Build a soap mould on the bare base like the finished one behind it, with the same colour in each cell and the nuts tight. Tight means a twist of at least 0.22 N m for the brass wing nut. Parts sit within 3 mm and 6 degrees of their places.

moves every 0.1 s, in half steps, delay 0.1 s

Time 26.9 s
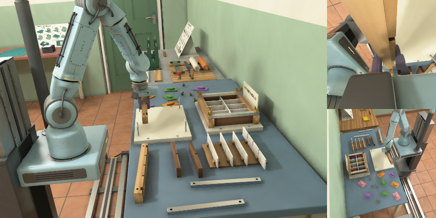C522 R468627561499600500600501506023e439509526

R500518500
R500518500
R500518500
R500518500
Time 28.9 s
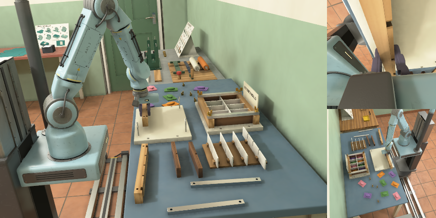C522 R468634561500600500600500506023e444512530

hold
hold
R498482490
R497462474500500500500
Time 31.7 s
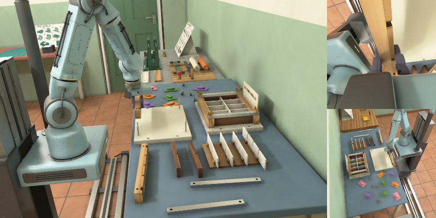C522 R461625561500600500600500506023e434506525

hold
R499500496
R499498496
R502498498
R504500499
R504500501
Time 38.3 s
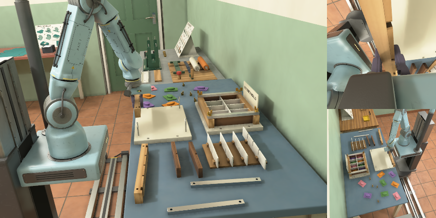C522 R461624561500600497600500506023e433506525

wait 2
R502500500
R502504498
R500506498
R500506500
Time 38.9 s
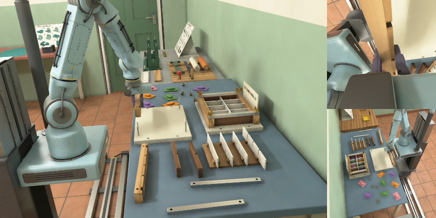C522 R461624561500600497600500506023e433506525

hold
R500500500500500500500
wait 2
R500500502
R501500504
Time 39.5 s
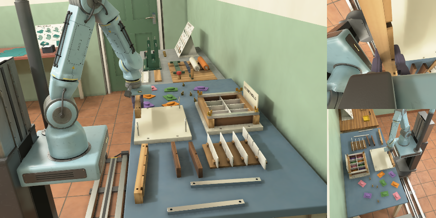C522 R461625561500600497600500506023e434506526

R498500502
R496500499
R497500496
R499500494
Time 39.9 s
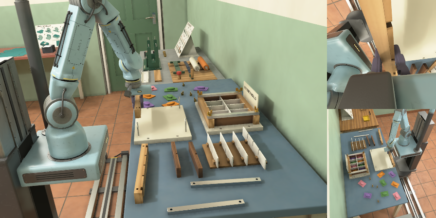C522 R461625561500600497600500505023e434506526

R503500495
R504500497
R504500501
R503500504
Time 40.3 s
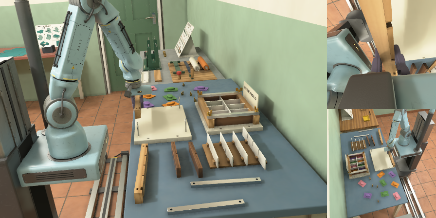C522 R461625560500600497600500506023e434506525

R501500506
R499500504
R498502500
R497504496
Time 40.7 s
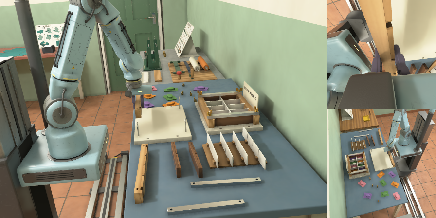C522 R461625561500600497600500506023e434506526

hold
hold
hold
R500500502
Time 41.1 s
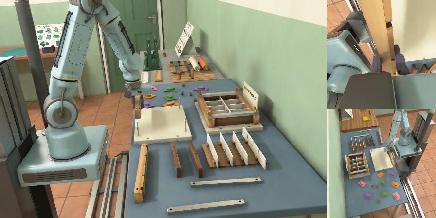C522 R461625561500600498600500505023e434506526

R501498504
R499500504
R496500501
R495500497
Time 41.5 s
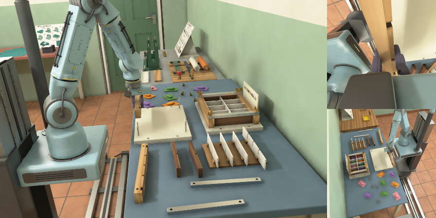C522 R461625562500600498600500505023e434506526

R497500496
R499500494
R501500494
R503500493
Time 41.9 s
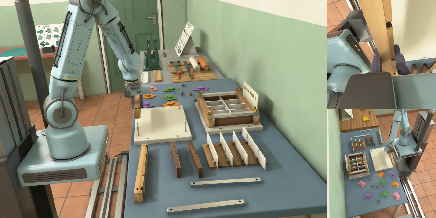C522 R460625561500600497600500506023e434506526

R504502497
R506502499
R506500501
R504500501
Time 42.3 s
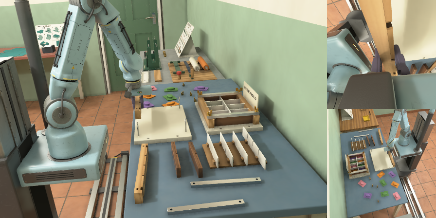C522 R461625560500600498600500506023e434506525

R503500504
R501500506
R499500506
R497500507
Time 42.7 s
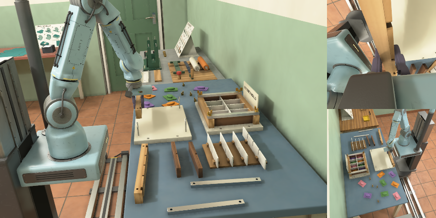C522 R462625561500600497600500506023e434507526

R496500503
R496500499
R497502495
hold
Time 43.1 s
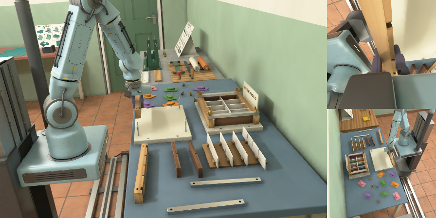C522 R461625561500600497600500505023e434507526

hold
hold
R498498500496500499500
R494496501
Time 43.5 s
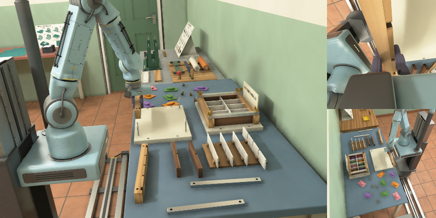C522 R461625561500600497600500506023e434506526

R494498499
R497500495
R500500492
R505500493
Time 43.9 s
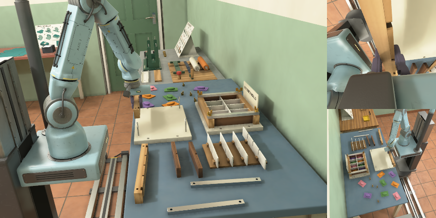C522 R460625560500600496600500506023e433506526

R507500496
R508500500
R509500502
R507502505
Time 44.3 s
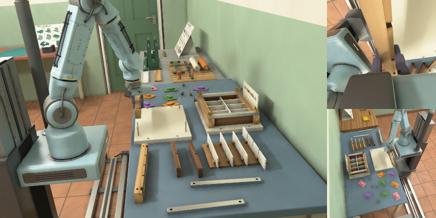C522 R461625560500600496600500506023e434506526

R503500505
R501500506
R497500507
R495500507
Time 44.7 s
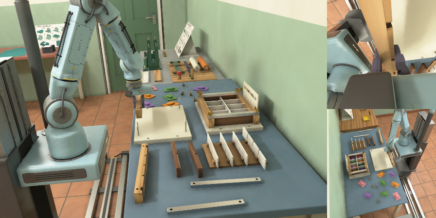C522 R462625561500600496600500506023e434507526

R493500505
R492500502
R493500497
R495500495
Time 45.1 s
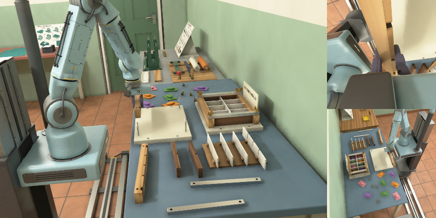C522 R461625562500600496600500506023e434507527

R501502494
R505502495
R505502497
hold
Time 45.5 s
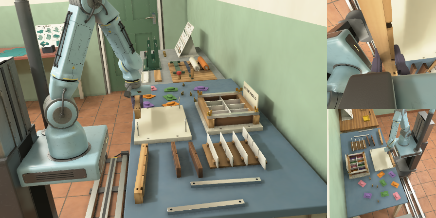C522 R461625561500600497600500506023e434506526

hold
R501488496
R502476489
R502478467
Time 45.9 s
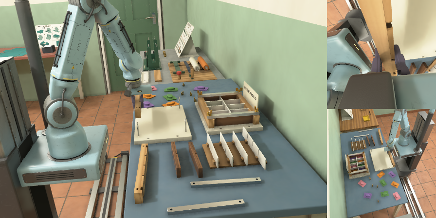C522 R461624560500600496600500506023e433506526

R505490442
R504496438
R502498449498500500500
R502500469
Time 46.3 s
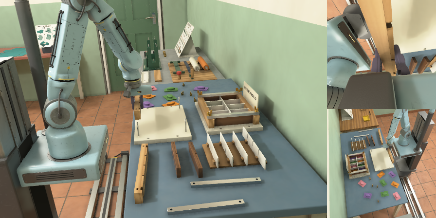C522 R462622549500600495600500506023e429504520

R502502489
R500504498
R498506500
R500506500
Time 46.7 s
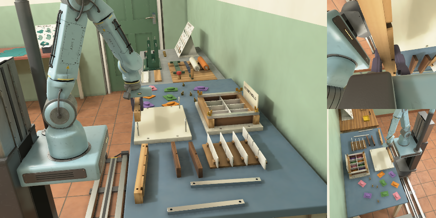C522 R462622546500600494600500506023e428503518

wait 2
R500498500
hold
R500504500
R500512500502502500500
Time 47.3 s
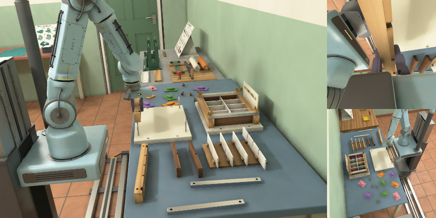C522 R462623546500600494600500506023e429504519

R500514500
R498510500
R498506500
R500502500
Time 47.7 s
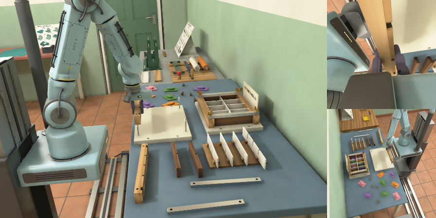C522 R462626546500600495600500505023e431504520

hold
hold
R500506500
R500516502
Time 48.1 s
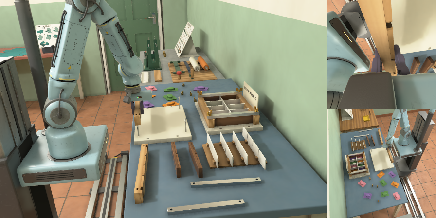C522 R462626546500600495600500505023e432505520

R500528502
R500534500
R498538500
R498536500
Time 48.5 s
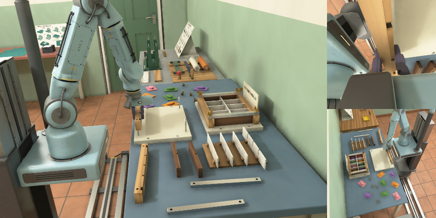C522 R462633546500600495600500505023e437507523

R500534502
R500528502
R500518502
R500508500
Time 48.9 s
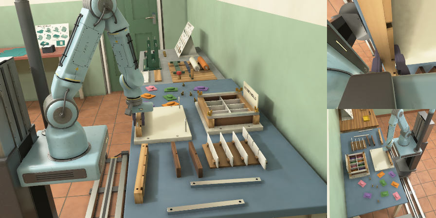C522 R462640546500600495600500505023e443511529

hold
R500502502
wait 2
R500504502500500500514
R500504502500500500510
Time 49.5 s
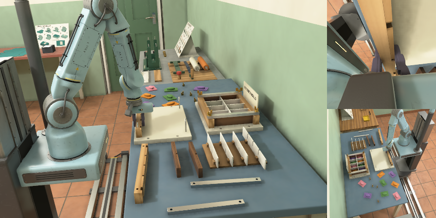C522 R462640546500600495600500505023e444512530

R500502500
hold
R498496498
R494494499
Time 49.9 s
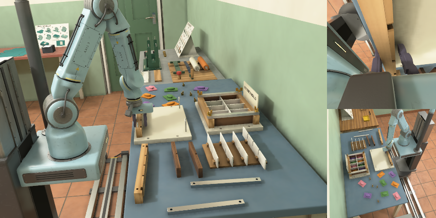C522 R462641546500600495600500505033e444512530

R491474498
R495442497
R508426480
R526432454
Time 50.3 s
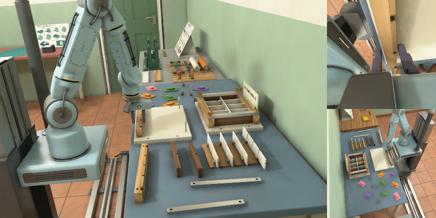C522 R461634546500600495600500505033e438508525

R539454429502502502503
R543478410502502502503
R542496402502502502503
R539500400502502500495
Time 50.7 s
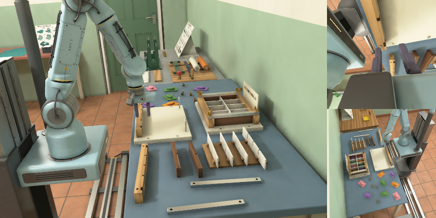C522 R468624531500600496600500504036e430503512

R531500398500502500500
R521500402500502500500
R513500400502504500500
R505498399
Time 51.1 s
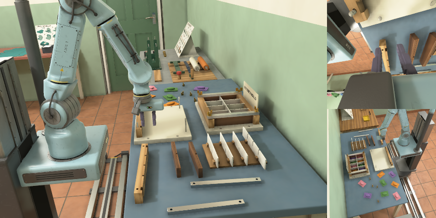C522 R475624509500600497600500502031e431504502

R494498397502502500500
R488500398
R482500400500502500500
R479500406500502500500
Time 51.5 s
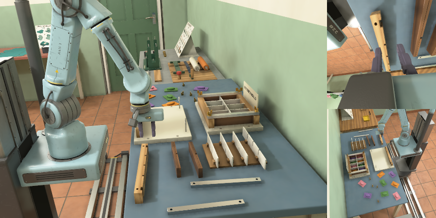C522 R474623486500600499600500500031e429504492

R479510423500502500500
R482528440500502500500
R491542465
R497548484
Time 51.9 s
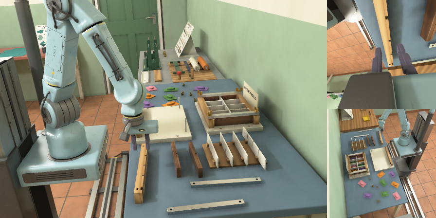C522 R469626469500600500600500499031e429506484

R499538496500500500500
R500524498
R500510500
R500504500
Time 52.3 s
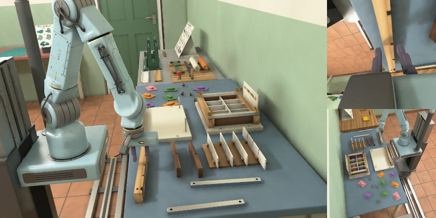C522 R469634467500600500600500499031e436510478

hold
R500500500
hold
R500506500
R500516498
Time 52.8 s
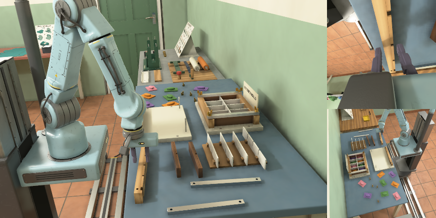C522 R469635467500600500600500499031e436510478

R500528498
R502536498
R504532497
R504518499
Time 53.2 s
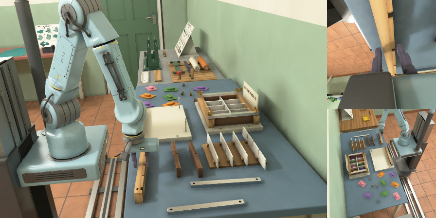C522 R469641466500600500600500499031e441513476

R502506500
hold
hold
R500500500500500500468
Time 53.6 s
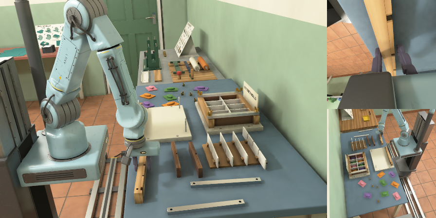C522 R470643466500600500600500499031e444515475

hold
hold
hold
hold
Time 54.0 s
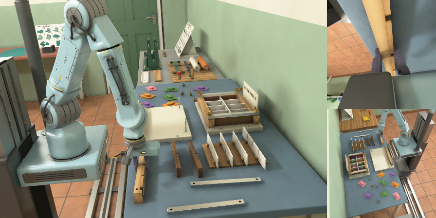C522 R470643466500600500600500499024e444515475

hold
R500496500
R500486502
R500474502
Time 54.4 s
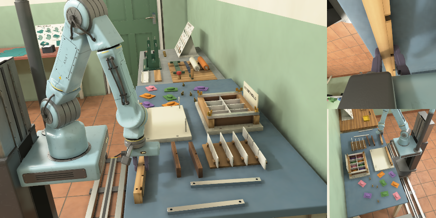C522 R469643466500600500600500499023e444515475

R500470500
R500472498
R500482500
hold
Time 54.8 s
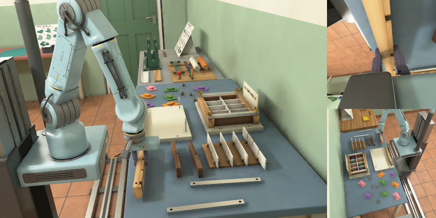C522 R470637466500600500600500499023e438512477

hold
hold
R501478506500506500500
R507456517500514500500
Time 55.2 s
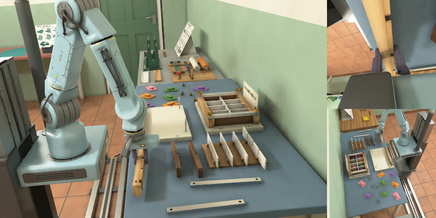C522 R470636466499600500600501498023e436510478

R514436540500530498500
R522428561500546500500
R527438574500556500500
R530460578500560500500
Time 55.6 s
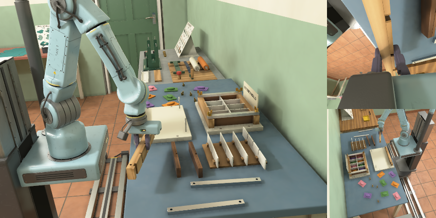C522 R473624475500600500597500476023e429505488

R530480582502564500500
R528494582502564500500
R528498582500564500500
R528498582500564500500
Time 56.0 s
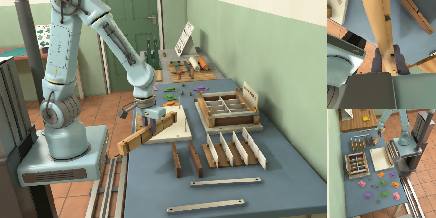C522 R479618492500600500575500434023e429503498

R528500582500562500500
R528502580502562500500
R528500582502564500500
R528498582500564500500
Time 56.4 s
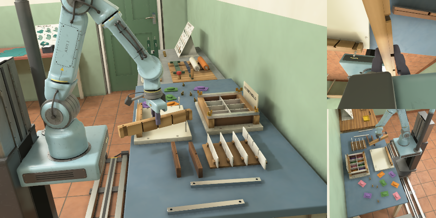C522 R485619510500600500535500406023e433504506

R528498580500562500500
R528498582502564500500e519510553
R528498582502564500500e519512555
R530498582500564500500e518516551
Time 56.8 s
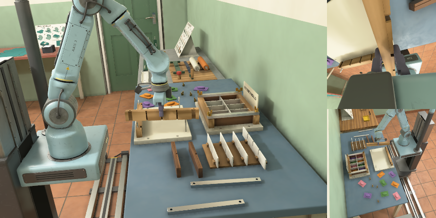C522 R492618529501600501485501401023e438507517

R528500580500564500500
R528500582500564500500
R528500582502562500500
R528500582502564500500
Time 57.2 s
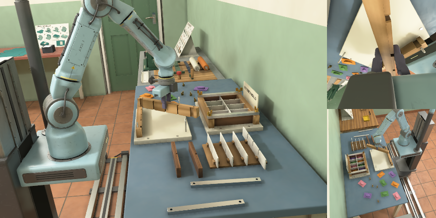C522 R498618547501600500440501420023e442511529

R528500580500564500500
R530500580502562500500
R528500578502560500500
R525500573502556500500
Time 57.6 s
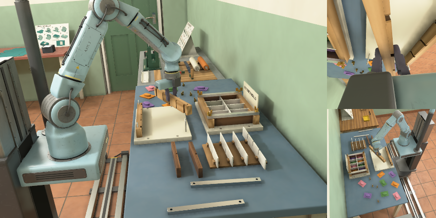C522 R505618565501600501409501458023e445516542

R520500557500544500500
R514498540500532500500
R506500521502516500500
R502500508502506500500
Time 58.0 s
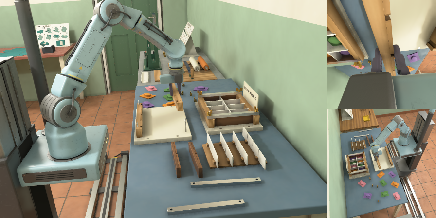C522 R510619578501600500400501492023e446522552

R500506500
R500510500
R500508500
hold
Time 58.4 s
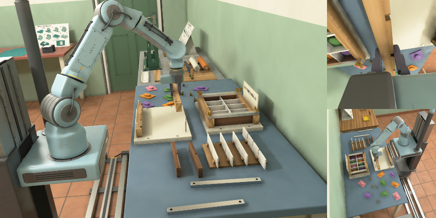C522 R510620579501600501400501495023e447523553

hold
hold
R504498487
R509498472
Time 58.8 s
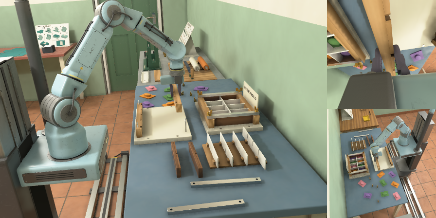C522 R510620579501600501400501495023e447523553

R515498452498500500500
R519498441
R517500444
R513500455
